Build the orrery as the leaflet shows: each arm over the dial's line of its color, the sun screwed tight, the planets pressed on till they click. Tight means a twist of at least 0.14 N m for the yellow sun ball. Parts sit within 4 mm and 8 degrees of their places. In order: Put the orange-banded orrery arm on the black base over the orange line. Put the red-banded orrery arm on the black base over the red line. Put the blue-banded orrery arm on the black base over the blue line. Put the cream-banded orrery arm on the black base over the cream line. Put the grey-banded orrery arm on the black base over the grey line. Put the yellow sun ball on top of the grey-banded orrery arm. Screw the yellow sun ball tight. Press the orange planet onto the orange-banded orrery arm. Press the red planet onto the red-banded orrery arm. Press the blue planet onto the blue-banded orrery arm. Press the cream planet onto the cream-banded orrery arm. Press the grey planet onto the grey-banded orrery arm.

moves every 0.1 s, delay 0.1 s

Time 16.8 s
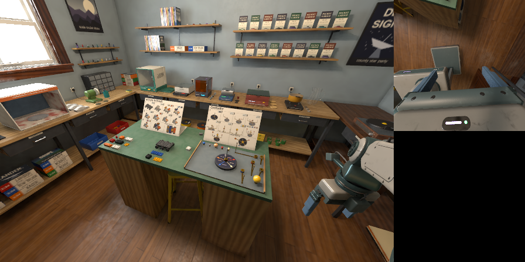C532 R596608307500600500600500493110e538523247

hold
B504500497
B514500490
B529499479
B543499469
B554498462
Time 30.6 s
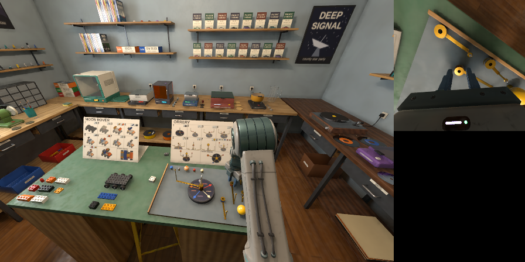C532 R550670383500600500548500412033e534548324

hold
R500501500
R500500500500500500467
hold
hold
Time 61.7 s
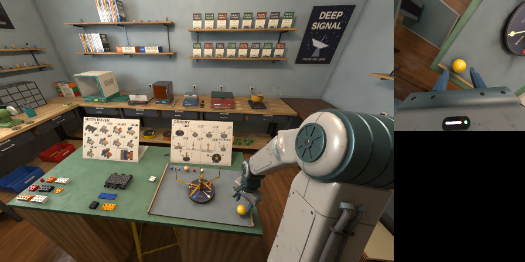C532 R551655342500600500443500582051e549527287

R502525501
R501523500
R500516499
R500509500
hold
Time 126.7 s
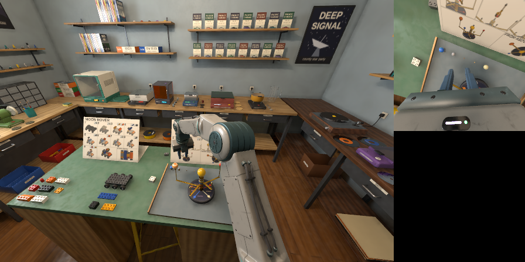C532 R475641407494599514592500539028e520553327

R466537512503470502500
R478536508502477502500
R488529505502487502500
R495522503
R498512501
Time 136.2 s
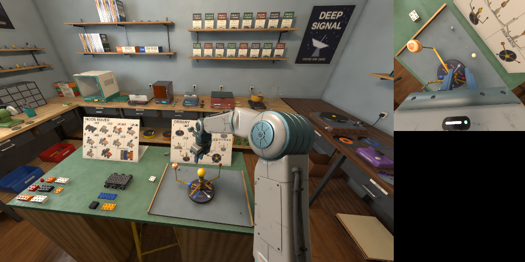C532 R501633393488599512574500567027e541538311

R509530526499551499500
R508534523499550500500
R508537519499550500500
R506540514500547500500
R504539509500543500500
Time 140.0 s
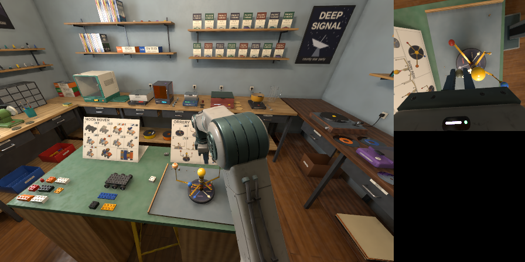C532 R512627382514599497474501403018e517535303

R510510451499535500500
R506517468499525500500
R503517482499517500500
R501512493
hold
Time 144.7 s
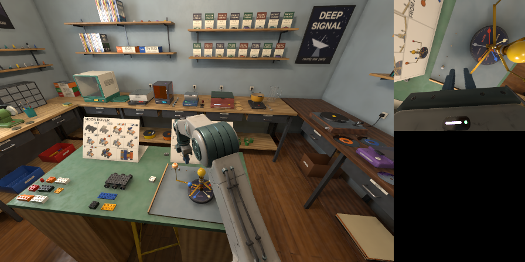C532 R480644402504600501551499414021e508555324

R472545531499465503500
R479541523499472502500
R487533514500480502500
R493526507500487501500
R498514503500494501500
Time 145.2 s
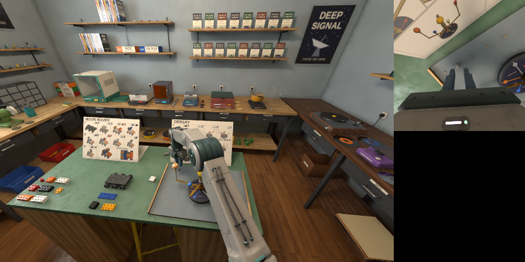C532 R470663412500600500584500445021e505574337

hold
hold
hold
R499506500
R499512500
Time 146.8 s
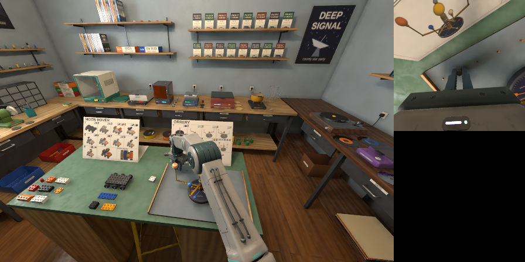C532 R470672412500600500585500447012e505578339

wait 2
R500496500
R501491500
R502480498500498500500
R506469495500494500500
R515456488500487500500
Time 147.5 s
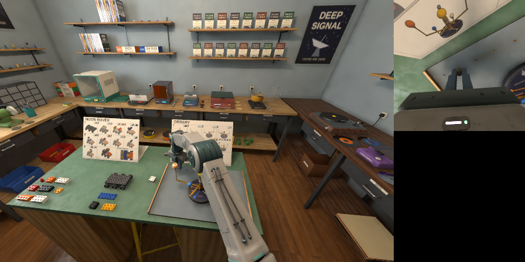C532 R470666412500600500586500449012e505576338

R525449480500482500500
R534448473500478500500
R538453468500476499500
R542459465499476499500
R543464464499478499500
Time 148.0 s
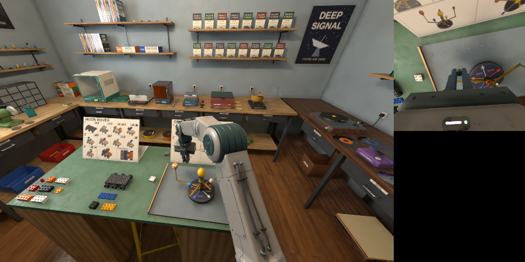C532 R487640398500600501599500486012e520549322

R540472467499481500500
R534480472499485500500
R525490479499490500500
R518496485499494499500
R509500492
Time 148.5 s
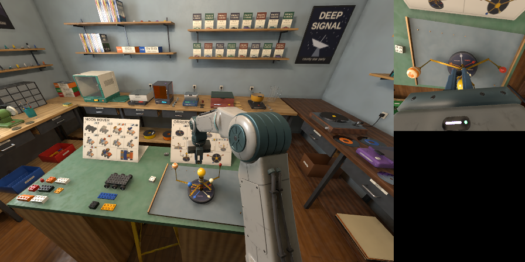C532 R501631385500600500600500509012e529538310

R504500497500498500500
hold
R500500500500500500500
hold
hold
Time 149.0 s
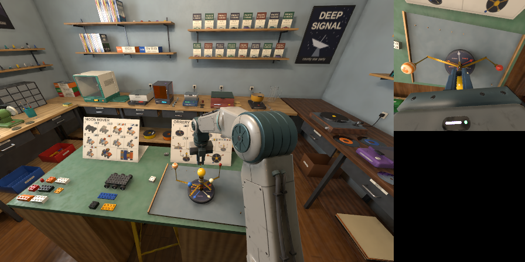C532 R503631384500600500599500511012e530536308

hold
R500502500
R500505501
R500506501
R501506500
R501506500
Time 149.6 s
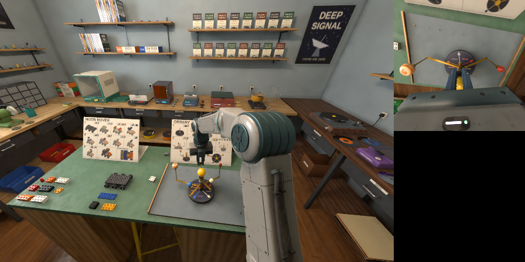C532 R503633384500600500599500511012e530537309

R500506500
R500505500
R500503500
R500502500
R500503501
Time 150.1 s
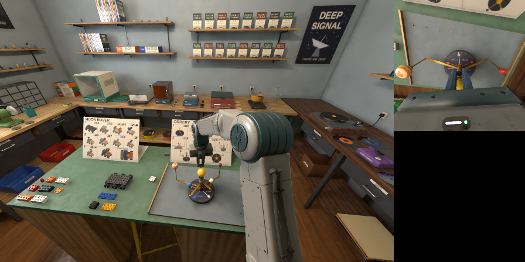C532 R503635384500600500599500511012e530537310

R500505501
R500506501
R500506502
R500500500
hold
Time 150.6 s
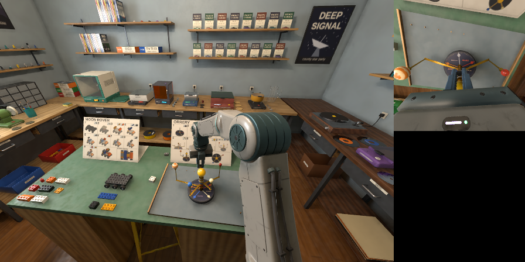C532 R503637385500600500599500511012e529538311

hold
hold
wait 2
R500499499
R500498499500500500514
R500498499500500500511
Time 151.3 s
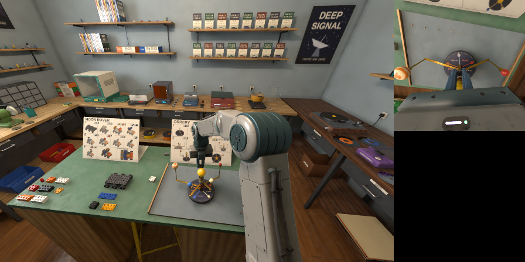C532 R503637384500600500599500511012e530538311

R500499499
hold
R501498500
R501489499
R501477496
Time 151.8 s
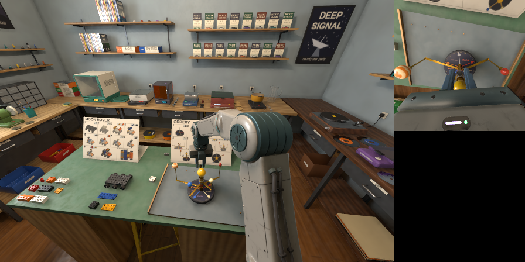C532 R503636384500600500599500511023e530538310

R501464486
R503458475
R504459465
R504466461
R504474463
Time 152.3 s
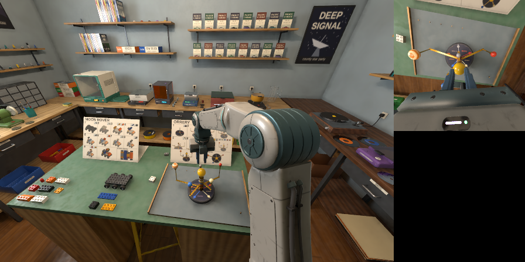C532 R504619375500600500599500511023e531530297

R504482468
R503490476
R502495482
R501499490
hold
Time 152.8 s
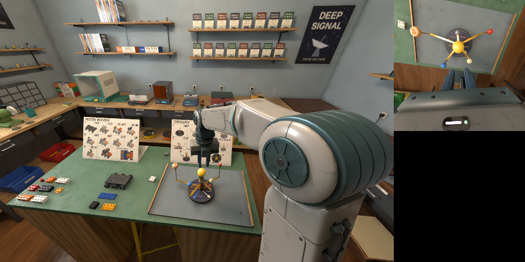C532 R506611360500600500599500511023e533525281

hold
hold
hold
hold
hold
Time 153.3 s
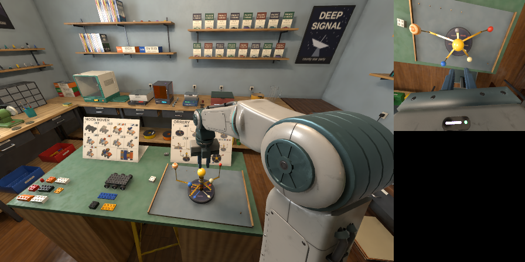C532 R506611359500600500599500511023e533525280

hold
hold
hold
hold
hold
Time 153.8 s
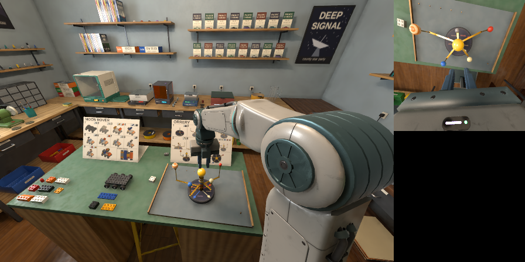C532 R506611359500600500599500511023e533525280

done
